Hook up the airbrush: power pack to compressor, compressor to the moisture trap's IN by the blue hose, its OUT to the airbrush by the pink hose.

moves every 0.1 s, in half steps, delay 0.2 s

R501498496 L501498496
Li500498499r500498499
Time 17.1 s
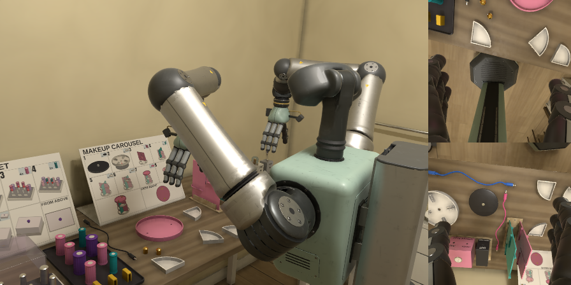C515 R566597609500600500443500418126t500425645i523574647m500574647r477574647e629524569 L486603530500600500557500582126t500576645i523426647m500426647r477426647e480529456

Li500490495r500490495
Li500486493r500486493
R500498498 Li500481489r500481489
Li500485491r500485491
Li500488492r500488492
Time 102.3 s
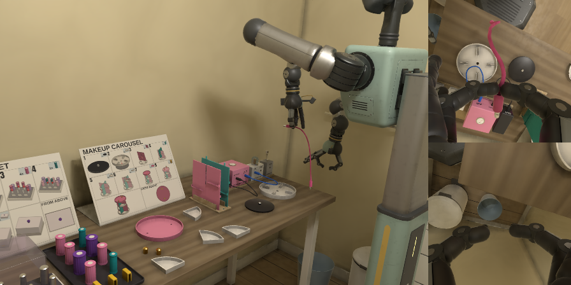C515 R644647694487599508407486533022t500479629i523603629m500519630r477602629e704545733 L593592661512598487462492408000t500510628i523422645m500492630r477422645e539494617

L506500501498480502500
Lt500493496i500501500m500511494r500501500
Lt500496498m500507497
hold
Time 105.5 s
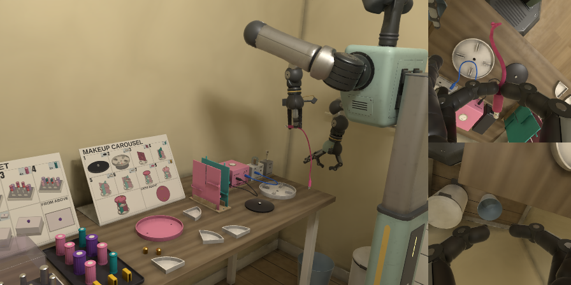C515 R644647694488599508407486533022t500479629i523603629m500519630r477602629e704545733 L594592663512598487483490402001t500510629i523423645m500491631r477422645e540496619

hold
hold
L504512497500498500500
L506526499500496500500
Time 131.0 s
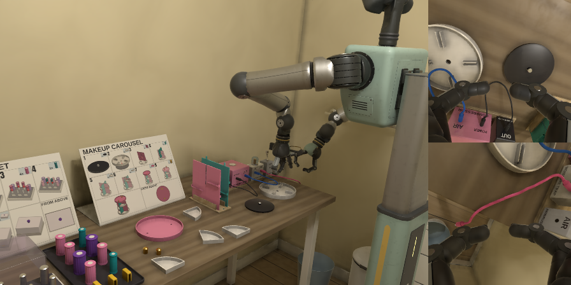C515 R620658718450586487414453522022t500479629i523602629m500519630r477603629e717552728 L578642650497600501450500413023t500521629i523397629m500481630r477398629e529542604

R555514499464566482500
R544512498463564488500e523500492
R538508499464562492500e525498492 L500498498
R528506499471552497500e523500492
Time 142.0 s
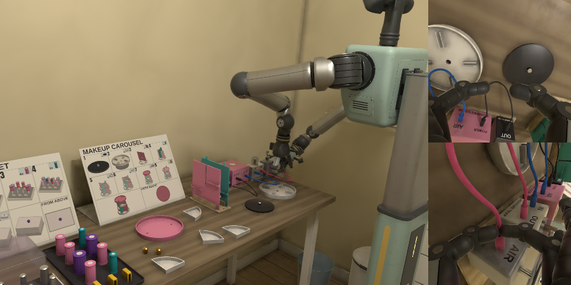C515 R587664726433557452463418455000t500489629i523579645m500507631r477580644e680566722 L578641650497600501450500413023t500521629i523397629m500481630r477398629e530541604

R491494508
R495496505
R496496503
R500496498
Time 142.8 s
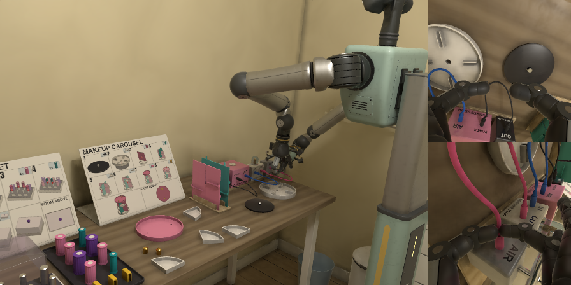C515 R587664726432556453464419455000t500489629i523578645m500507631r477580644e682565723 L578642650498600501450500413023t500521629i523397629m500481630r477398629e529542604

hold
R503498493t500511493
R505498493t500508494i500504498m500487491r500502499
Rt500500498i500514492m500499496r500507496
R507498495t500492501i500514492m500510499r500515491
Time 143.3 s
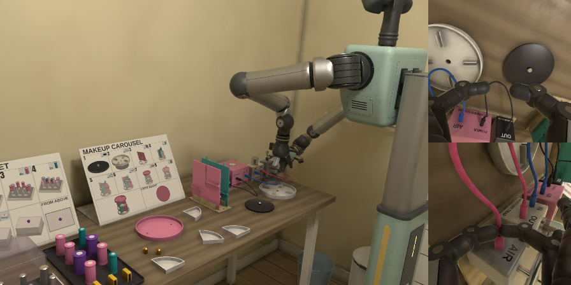C515 R587664726432557453464419455000t500489630i523578645m500507631r477579644e682565724 L578642650498600501450500413023t500521629i523397629m500481630r477398629e529541604

R518490497t500491500i500517489m500512500
R531480503t500491500i500514490m500512501r500513491
R543468505t500495499m500506500r500511492
R555462499502500500500m500502500
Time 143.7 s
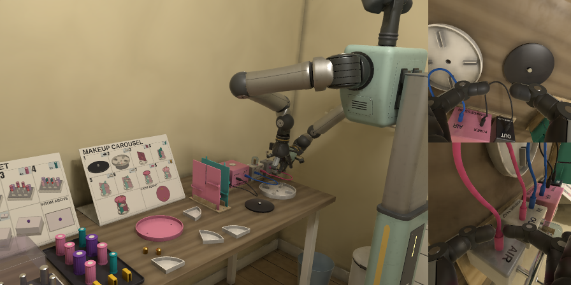C515 R590662726432557453464419454015t500483630i523596635m500516630r477593637e686563725 L578642650498600501450500413023t500521629i523397629m500481630r477398629e529541604

R563454487507498493500e564438529
R568448472513496481500e558420532
R562448461519496470500e545412527
R555452456524496463500e528418520
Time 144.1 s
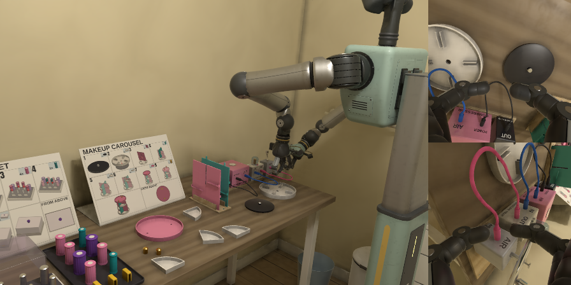C515 R602654725435561455460422451022t500479628i523602630m500519630r477602629e701549732 L578642650497600501450500413023t500521629i523397629m500481630r477398629e529542604

R546456460523496459500e503426516
R537466467521498460500e480442512
R527474479517498467500e471456507
R518482487512500476500e470470505
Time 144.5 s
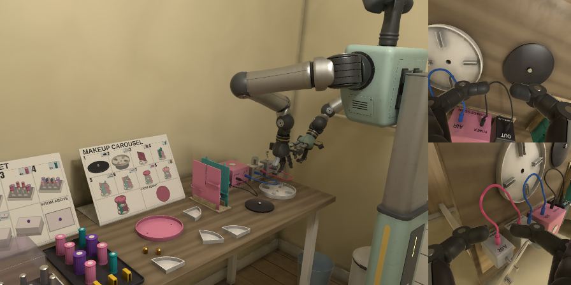C515 R613646717452580464446441440023t500479628i523602630m500519631r477602629e705537735 L578642650497600501450500413023t500521629i523397629m500481630r477398629e529542604

R511492492508500486500
hold
hold
R500498498
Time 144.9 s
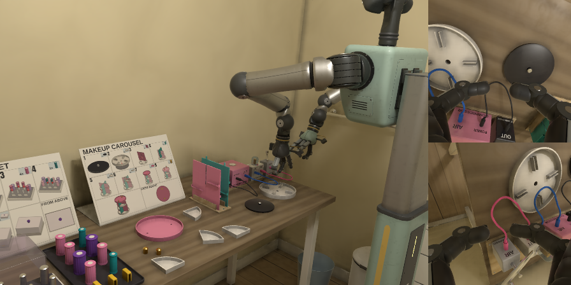C515 R618642715467591473437458435023t500479628i523602630m500519631r477602629e701530736 L578642650498600501450500413023t500521629i523397629m500481630r477398629e529542604

hold
hold
hold
hold
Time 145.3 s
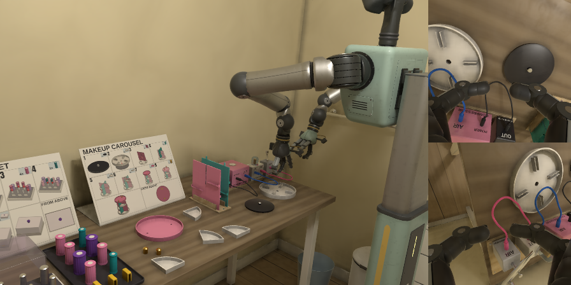C515 R618642715468591473437458435023t500479628i523602630m500519631r477602629e701530736 L578642650497600501450500413023t500521629i523397629m500481630r477398629e529541604

hold
hold
hold
hold
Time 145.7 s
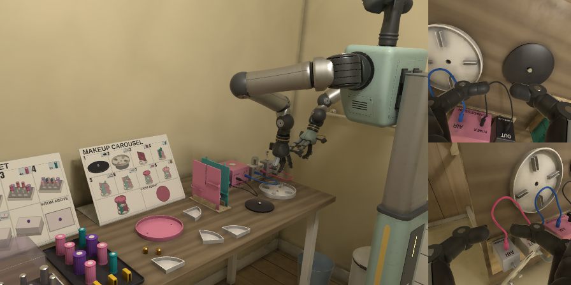C515 R618642715468591473437458435023t500479628i523602630m500519631r477602629e701530736 L578642650497600501450500413023t500521629i523397629m500481630r477398629e529542604

done
